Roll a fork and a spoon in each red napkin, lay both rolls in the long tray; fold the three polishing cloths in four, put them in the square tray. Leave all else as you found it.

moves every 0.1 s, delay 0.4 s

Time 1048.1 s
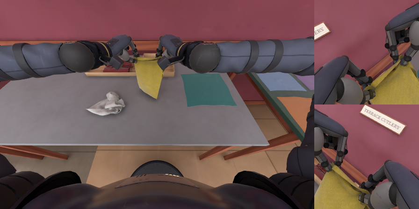C554 R500561358468580551468440574000t515535625i524549625m506549624r490543556l478541551e604533301 L475561358533580550467559427001t516466625i525450626m507451626r490457556l478458551e376532286 E500554

R508491524503500500500 L506491524503500500500e512498512
R507493520502500500500 L505493520503500500500e510498510
R505495514502500500500 L503495514e507500507
R503497507 L501497507e504501504
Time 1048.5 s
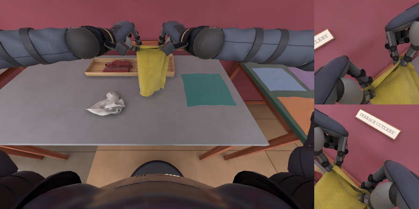C554 R503553367468577555468436570000t515535625i524549625m506549624r490543556l478541551e604531300 L478554368533577555467564430001t516466625i525450626m507450626r490457556l478458551e380528290 E500554

R501500502 Le501501501
hold
hold
L499501500
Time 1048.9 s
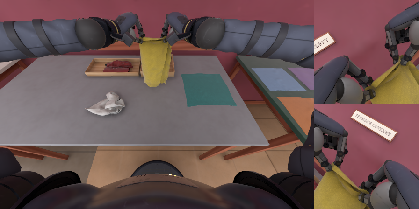C554 R506550376467575558468434568000t515535625i524549625m506549624r490543556l478541551e604531300 L480550376533575558467566433001t516466625i525450626m507450626r490457556l478458551e385527294 E500554

hold
hold
hold
hold
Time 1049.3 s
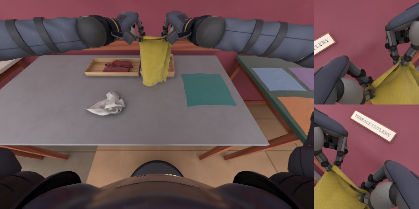C554 R506549377467574558468433567000t515535625i524549625m506549624r490543556l478541551e604531300 L481550377533575558467566433001t516466625i525450626m507450626r490457556l478458551e385527295 E500554

hold
hold
hold
hold
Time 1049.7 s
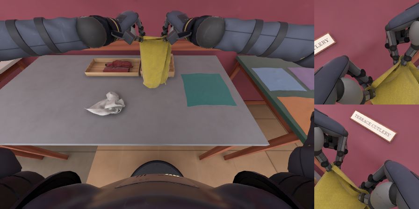C554 R506549377467574558468433567000t515535625i524549625m506549624r490543556l478541551e604531300 L481550377533575558467566433001t516466625i525450626m507450626r490457556l478458551e385527295 E500554

hold
hold
hold
hold
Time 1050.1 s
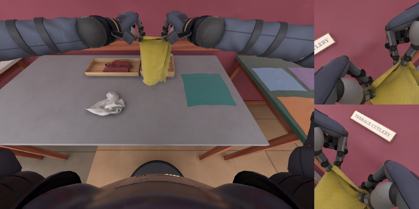C554 R506550377467574558468433567000t515535625i524549625m506549624r490543556l478541551e604531300 L481550377533575558467566433001t516466625i525450626m507450626r490457556l478458551e385527295 E500554

hold
hold
hold
hold
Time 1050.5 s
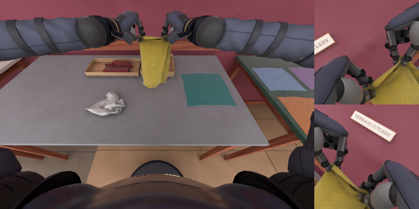C554 R506550377467574558468433567000t515535625i524549625m506549624r490543556l478541551e604531300 L481550377533575558467566433001t516466625i525450626m507450626r490457556l478458551e385527295 E500554

hold
hold
hold
hold
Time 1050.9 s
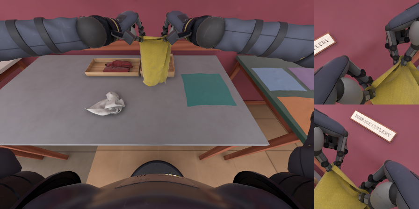C554 R506550377467574558468433567000t515535625i524549625m506549624r490543556l478541551e604531300 L481550377533575558467566433001t516466625i525450626m507450626r490457556l478458551e385527295 E500554

hold
hold
hold
hold
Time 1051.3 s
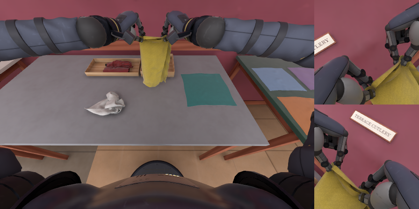C554 R506550377467574558468433567000t515535625i524549625m506549624r490543556l478541551e604531300 L481550377533575558467566433001t516466625i525450626m507450626r490457556l478458551e385527295 E500554

hold
hold
hold
hold
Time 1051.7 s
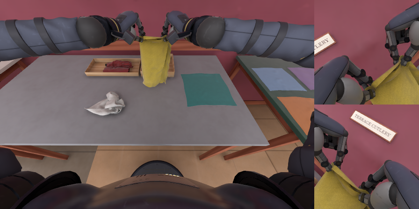C554 R506550377467574558468433567000t515535625i524549625m506549624r490543556l478541551e604531300 L481550377533575558467566433001t516466625i525450626m507450626r490457556l478458551e385527295 E500554

hold
hold
hold
hold
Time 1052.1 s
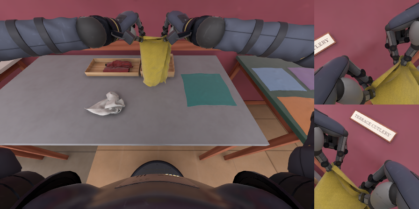C554 R506550377467574558468433567000t515535625i524549625m506549624r490543556l478541551e604531300 L481550377533575558467566433001t516466625i525450626m507450626r490457556l478458551e385527295 E500554

hold
hold
hold
hold
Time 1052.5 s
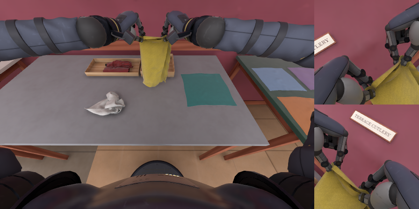C554 R506550377467574558468433567000t515535625i524549625m506549624r490543556l478541551e604531300 L481550377533575558467566433001t516466625i525450626m507450626r490457556l478458551e385527295 E500554

hold
hold
R501505499 L499505499
R501510498 L499510497
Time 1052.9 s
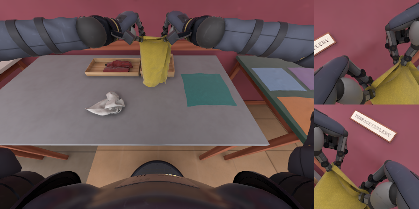C554 R506550377467574558468433567000t515535625i524549625m506549624r490543556l478541551e604531300 L481550377533575558467566433001t516466625i525450626m507450626r490457556l478458551e385527295 E500554

R501514497 L499514496
R501517495 L499516496
R502517495 L500517496
R502518496e503509500 L500518496
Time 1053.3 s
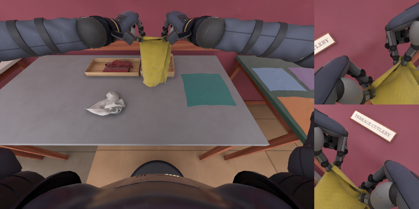C554 R506550376467574558468433567000t515535625i524549625m506549624r490543556l478541551e604531300 L481550377533575558467566433001t516466625i525450626m507450626r490457556l478458551e385528295 E500554

R502518499e501509501 L500518498
R502518502e502511501 L499518501
R501518505e501512502 L499517504
R501516507e498509503 L499516507
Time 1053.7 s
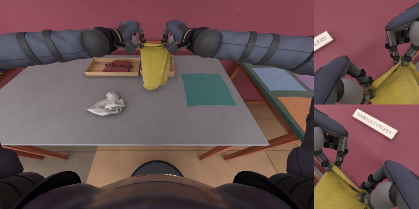C554 R506556375467574558468433567000t515535625i524549625m506549624r490543556l478541551e605536300 L481557375533575558467566433001t516466625i525450626m507450626r490457556l478458551e384532296 E500554

R501515509 L499515510
R501513511 L499513512
R501513513 L499513512e504506505
R501512513 L499512513e503505504
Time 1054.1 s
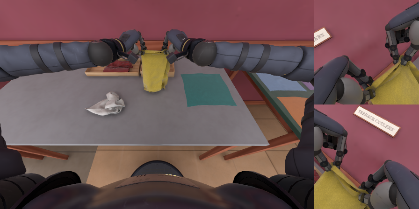C554 R507564375467574558468433567000t515535625i524549625m506549624r490543556l478541551e606540301 L481564376533575558467567433001t516466625i525450626m507451626r490457556l478458551e384537297 E500554

R501512513 L499512513e504508505
R501511513 L499511513e504509505
R500510514 L498510514e505506505
R500510514 L498511514
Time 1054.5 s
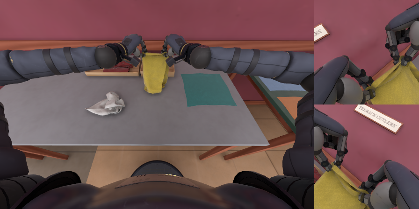C554 R507569380467574558468433567000t515535625i524549625m506549624r490543556l478541551e604544303 L481570380533575558467566433001t516466625i525450626m507451626r490457556l478458551e386541299 E500554

R501510515 L499510514
R501509514 L499509514
R501508511 L499507511
R501505507 L499505507
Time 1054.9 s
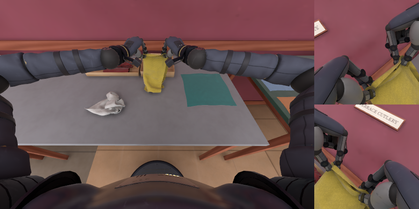C554 R507574386467574558468433567000t515535625i524549625m506549624r490543556l478541551e602547305 L481574387533575558467566433001t516466625i525450626m507451626r490457556l478458551e388543302 E500554

hold
L498502500
hold
R500502500
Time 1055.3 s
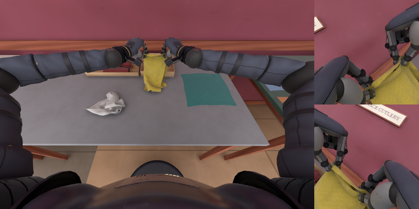C554 R507577392468575558468433567000t515535625i524549625m506549624r490543556l478541551e600549306 L482577392533575558467566433001t516466625i525450626m507451626r490457556l478458551e391546304 E500554

hold
hold
hold
hold
hold
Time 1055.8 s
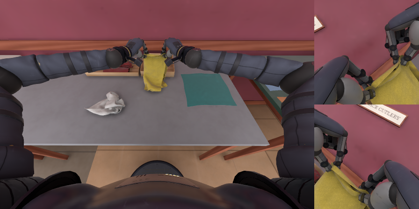C554 R507578393467574558468433567000t515535625i524549625m506549624r490543556l478541551e599550307 L481578393533575558467567433001t516466625i525450626m507451626r490457556l478458551e391546305 E500554

hold
B502500500
B512500500
B527500500
B536500499
B536500499
L499502501500500500500 B526500500
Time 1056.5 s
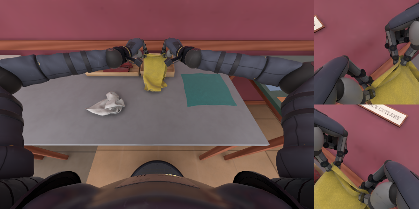C554 R507578393467574558468433567000t515535625i524549625m506549624r490543556l478541551e599550307 L481578393533575558467567433001t516466625i525450626m507451626r490457556l478458551e391547305 E500554

hold
hold
hold
hold
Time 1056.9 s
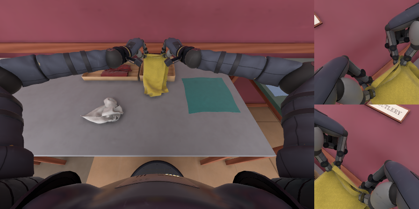C554 R507578393467575558468434568000t515535625i524549625m506549624r490543556l478541551e599550306 L481579393533575558467566433001t516466625i525450626m507451626r490457556l478458551e391546303 E500554

hold
hold
hold
hold
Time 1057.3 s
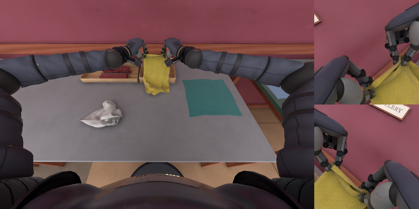C554 R507577392467574559468433567000t515535625i524549625m506549624r490543556l478541551e600550306 L481577392533574558467567433001t516466625i525450626m507451626r490457556l478458551e391546304 E500554

hold
hold
R500501502 L500501502
hold
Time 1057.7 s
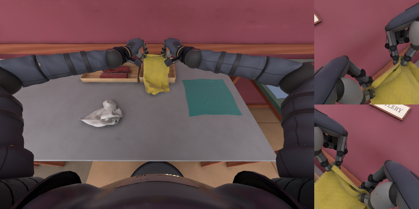C554 R507578393467575558468434568000t515535625i524549625m506549624r490543556l478541551e599550306 L481578393533575558467566433001t516466625i525450626m507451626r490457556l478458551e391547303 E500554

hold
hold
hold
hold
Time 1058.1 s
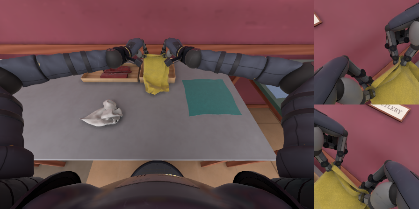C554 R507578393467574558468433567000t515535625i524549625m506549624r490543556l478541551e599550307 L482578393533574558467567433001t516466625i525450626m507450626r490457556l478458551e391547304 E500554

hold
hold
hold
hold
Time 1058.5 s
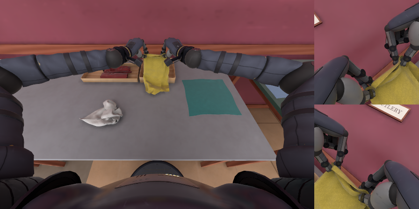C554 R507578393468574558468433567000t515535625i524549625m506549624r490543556l478541551e599550307 L482578393533574558467567433001t516466625i525450626m507450626r490457556l478458551e391547305 E500554

hold
R501500505501500500500 L499500505501500500500
R501500510 L499500510
R500499515502500500500 L500499515502500500500
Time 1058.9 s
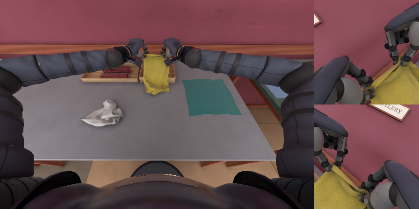C554 R507578393468574558468433567000t515535625i524549625m506549624r490543556l478541551e599550307 L482578393533574558467567433001t516466625i525450626m507450626r490457556l478458551e391547305 E500554

R500498519 L500499518502500500500
R501499520502500500500 L499499519502500500500
R501498519503500500500 L499499519502500500500
R500498519503500500500 L499498520503500500500
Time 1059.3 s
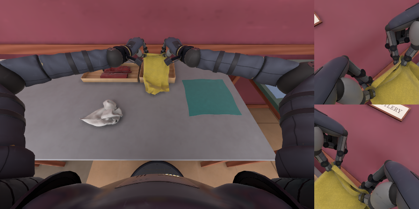C554 R507578396468574559468433567000t515535625i524549625m506549624r490543556l478541551e598550308 L481578396533574559467567434001t516466625i525450626m507450626r490457556l478458551e392547305 E500554

R501498519503500500500 L499498520503500500500
R501499520503500500500 L499499519502500500500
R501499520e488501506 L499498519502500500500
R500498519502500500500e487500506 L499499520503499500500e506502503
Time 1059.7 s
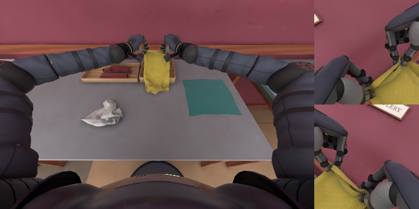C554 R507577405468572562468430565000t515535625i524549625m506549624r490543556l478541551e594552310 L481577405533572561468569436001t516466625i525450626m507450626r490457556l478458551e396549308 E500554

R501497519503501500500e487504506 L499499520e513506507
R501499520 L499499520502499499500e513509506
R501500520502500500500 L499501519502499499500
R501503519502500501500 L499503519
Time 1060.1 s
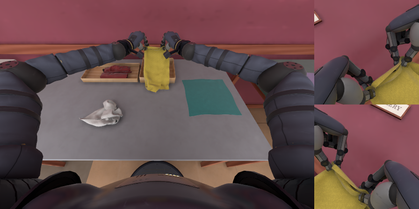C554 R507577414467570564468429562000t515535625i524549625m506549624r490543556l478541551e589554312 L481577414533570564468572438001t516466625i525450626m507450626r490457556l478458551e401552311 E500554

R501506518502501501500 L499507518502500500500
R501509517 L500509517
R501511516501501500500 L499512516501499499500
R501513515 L499512515
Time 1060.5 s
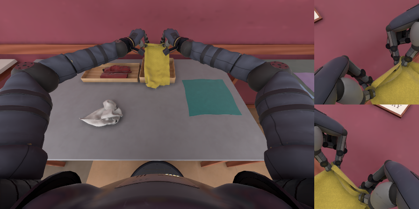C554 R507577422468568566469427560000t515535625i524549625m506549624r490543556l478541551e583555315 L481577422533568566469573440001t516466625i525450626m507450626r490457556l478458551e407554314 E500554

R501512514501501501500 L499513514501499500500
R501510511 L499510510
R501507507501500500500 L499507506
R501502503 L499503503
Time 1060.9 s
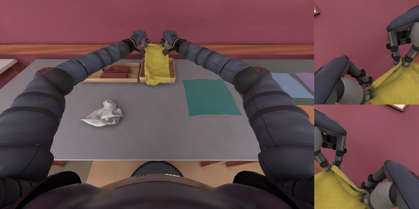C554 R507581430468567567470426560000t515535625i524549625m506549624r490543556l478541551e576561317 L481581430533566567470575441001t516466625i525450626m507450626r490457556l478458551e414560316 E500554

hold
hold
hold
hold
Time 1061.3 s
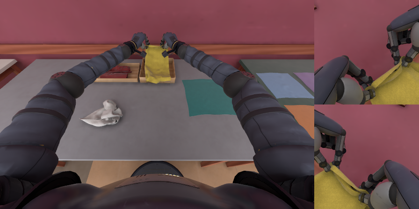C554 R507585434467566568471425559000t515535625i524549625m506549624r490543556l478541551e569566318 L481585434533566568470575441001t516466625i525450626m507450626r490457556l478458551e420565317 E500554

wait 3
R500493499 L499494499
R500487498 L498487498
R499480496 L498480496
R499476495 L498476495
R499475495499499499500 L497475496
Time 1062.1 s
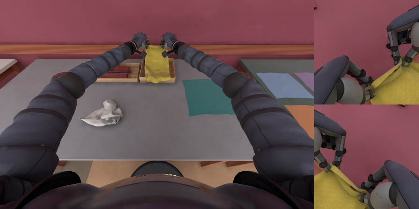C554 R507585434468566568471425559000t515535625i524549625m506549624r490543556l478541551e568567318 L481585434533566568470575441001t516466625i525450626m507450626r490457556l478458551e421566317 E500554

R499476495 L498476496499501500500
R499476495 L498476495
R499477494 L498476493499501501500
R500478490499499499500 L498478490
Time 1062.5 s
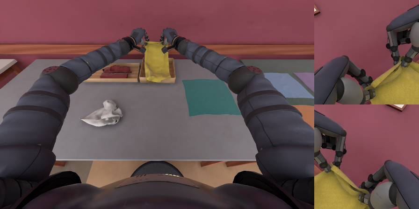C554 R506577433468566568471425559000t515535625i524549625m506549624r490543556l478541551e571560318 L481578433533566568470575441001t516466625i525450626m507450626r490457556l478458551e418559318 E500554

R500479486498499499500 L498480487499500501500
R500482483e512471493 L498483483498500501500
R501486481498500499500e513474492 L499485480497501501500
R501490479497499499500e514478491 L499489479497501500500e488474489
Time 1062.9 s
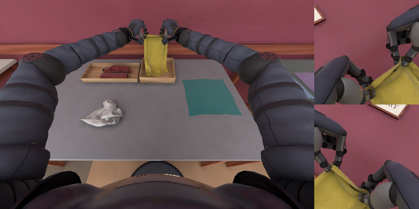C554 R505567430468567567470425559000t515536625i524549625m506549624r490543556l478541551e574549318 L480567430533567567469574441001t516466625i525450626m507450626r490457556l478458551e414548317 E500554

R501494478496499499500 L499494478497501500500
R501502478496500500500 L499502479496500501500
R501509480495500500500 L499509480495500501500
R501514482495499499500 L500513481495500500500
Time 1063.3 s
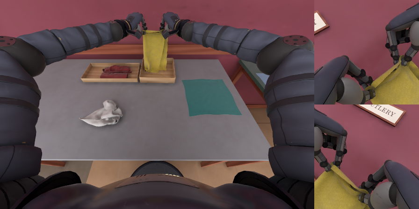C554 R505559423468568565469427561000t515535625i524549625m506549624r490543556l478541551e579537315 L480560423533569565468573439001t516466625i525450626m507450626r490457556l478458551e409536313 E500554

R500515482495500499500 L500515482495500500500
R500515481495500500500 L499515482495501500500
R500513480496500500500 L499513480496501501500
R500511479496500500500 L499512479496500501500
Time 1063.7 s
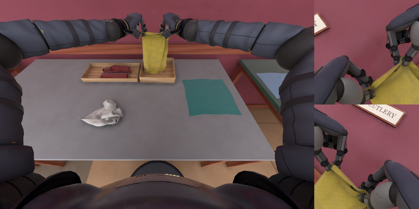C554 R505560414468572561468431565000t515535625i524549625m506549624r490543556l478541551e585532312 L480560414533572561468569435001t516466625i525450626m507450626r490457556l478458551e404529309 E500554

R501510479497499500500e510497494 L500510478496500500500
R501510478497499499500 L500509478497500500500
R500509478497500499500 L500509478497500500500e491497493
R500509478497500500500 L499509478497501500500e491497493
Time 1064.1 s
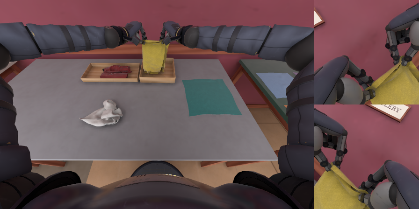C554 R505566405468576556468436570000t515535625i524549625m506549624r490543556l478541551e589532310 L480566405533576556468564431001t516466625i525450626m507451626r490457556l478458551e400529307 E500554

R501510478497500500500 L500509478497501500500e491498493
R500510478497500500500 L500510478497500501500
R500509479497500500500 L500509479497500501500
R500506483 L499506484
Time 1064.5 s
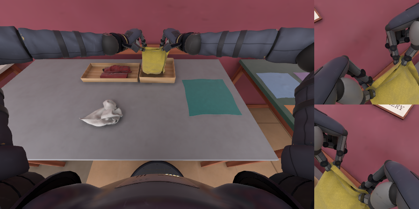C554 R505571396468579552468439573000t515535625i524549625m506549624r490543556l478541551e593531308 L480571396533579552468561427001t516466625i525450626m507451626r490457556l478458551e396528304 E500554

R500504489499499500500 L499504489499500500500
R500502495499499500500
L500501499
hold
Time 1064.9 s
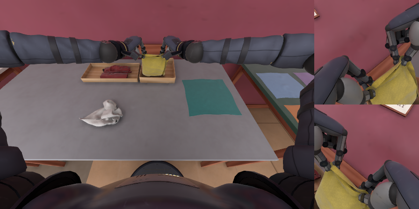C554 R505575386468581549469442575000t515535625i524549625m506549624r490543556l478541551e597532305 L480575386533581548468557425001t516466625i525450626m507451626r490457556l478458551e392528301 E500554

hold
hold
B495500500
B484500500
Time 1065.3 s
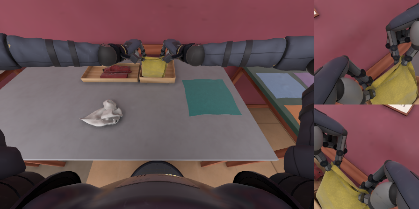C554 R505576383467582548468443576000t515535625i524549625m506549624r490543556l478541551e598532305 L479576383533582547468557424001t516466625i525450626m507451626r490457556l478458551e391528300 E500554

B475500500
B476500500
B486500500
hold
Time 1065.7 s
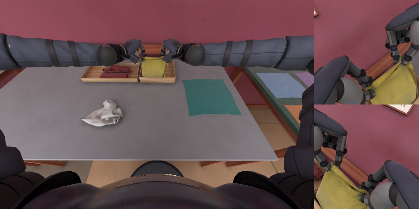C554 R505577383467582547468443576000t515536625i524549625m506549624r490543556l478541551e598532304 L479577383533582547468557424001t516466625i525450626m507451626r490457556l478458551e391528299 E500554

hold
hold
hold
hold
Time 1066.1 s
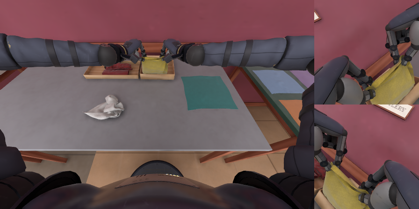C554 R505575383467581548468443575000t515536625i524549625m506549624r490543556l478541551e598533307 L479575383533581548468557425001t516466625i525450626m507451626r490457556l478458550e391529302 E500554

R500499499
hold
hold
hold
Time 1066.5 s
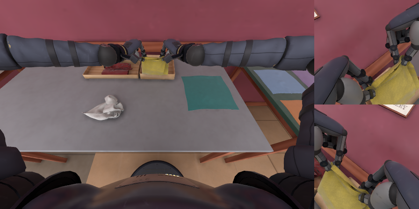C554 R505576383467582547468443576000t515536625i524549625m506549624r490543556l478541551e598532304 L479577383533582547468557424001t516466625i525450626m507451626r490457556l478458551e391528300 E500554

hold
R500503494499500500500 L500503494499500500500
R500507490 L500507490
R500510486498500499500 L500510486498500501500
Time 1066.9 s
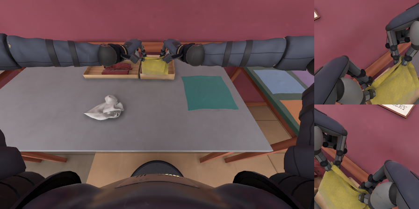C554 R505577383467582547468443576000t515536625i524549625m506549624r490543556l478541551e598532304 L479577383533582547468557424001t516466625i525450626m507451626r490457556l478458551e391528300 E500554

R500512482498500499500 L500512482498500501500
R500513480498500500500 L500513480498500500500
R500513480497500500500e504505498 L500514480497500500500
R500513481497500499500e504502498 L500514481497500501500
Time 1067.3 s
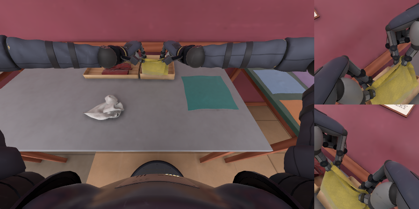C554 R505578381468582547468444577000t515536625i524549625m506549624r490543556l478541551e599533304 L479578381533582547468556423001t516466625i525450626m507451626r490457556l478458550e390529300 E500554

R500514481498500499500e505504498 L499514481498501501500
R500514481498500500500e505505498 L499513481498501501500
R500514481497500500500 L500513480497500500500e496502497
R500514481497500499500 L500514480497500500500
